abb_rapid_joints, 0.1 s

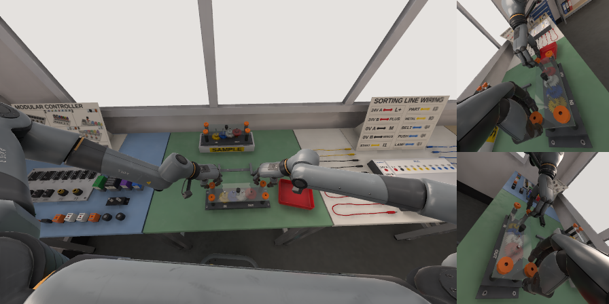R joints 43 73 -76 124 69 -31 -11, 444 -131 900, 0 -1 -100, 33 94 -1, 32, tips 16 22 124, 26 71 124, 6 71 125, -13 40 67. L joints 81 67 -127 120 -8 -13 85, 424 93 903, 2 1 -100, -50 87 0, 21, tips 17 -27 124, 25 -65 124, 6 -63 124, -13 -42 57. Torso joints 757. Base. Camera 126 5 1506, 62 4 -78, 6 -100 0
T_ROB_R: MoveAbsJ [43.0,73.1,-75.8,123.7,68.7,-31.0,-10.8], vmax, fine, tool0;
T_ROB_R: g_MoveTo 32.4;
T_ROB_R: Set_thumb [16.3,22.1,124.1];
T_ROB_R: Set_index [25.7,71.1,124.3];
T_ROB_R: Set_middle [5.6,70.9,124.5];
T_ROB_R: Set_ring [-13.1,40.4,66.5];
T_ROB_L: MoveAbsJ [81.2,67.0,-127.3,120.1,-8.5,-13.1,85.4], vmax, fine, tool0;
T_ROB_L: g_MoveTo 20.7;
T_ROB_L: Set_thumb [16.8,-26.7,123.9];
T_ROB_L: Set_index [25.2,-65.1,124.0];
T_ROB_L: Set_middle [5.6,-62.7,123.6];
T_ROB_L: Set_ring [-13.5,-42.1,57.0];
Set_torso [757.4];
Set_base [0.0,0.0,0.0];

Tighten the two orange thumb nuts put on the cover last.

T_ROB_R: MoveAbsJ [50.3,69.9,-76.1,116.9,96.9,-39.7,-46.3], vmax, fine, tool0;
T_ROB_R: g_MoveTo 32.8;
T_ROB_R: Set_thumb [16.4,21.4,124.1];
T_ROB_R: Set_index [25.5,71.2,124.3];
T_ROB_R: Set_middle [5.6,71.1,124.5];
T_ROB_R: Set_ring [-13.1,40.0,66.2];
T_ROB_L: MoveAbsJ [85.4,64.0,-129.6,112.7,-10.9,5.7,76.3], vmax, fine, tool0;
T_ROB_L: g_MoveTo 6.2;
T_ROB_L: Set_thumb [17.6,-36.8,121.7];
T_ROB_L: Set_index [25.2,-61.9,123.3];
T_ROB_L: Set_middle [5.6,-61.2,123.1];
T_ROB_L: Set_ring [-13.3,-41.5,57.2];
Set_base [-0.1,0.0,0.0];
